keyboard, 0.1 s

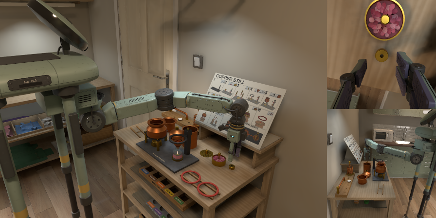R 331 639 976, -1 100 0, 60 0 80, 49. Base. Camera 715, 0 38 93, 100 0 0

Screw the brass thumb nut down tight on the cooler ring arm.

> f5
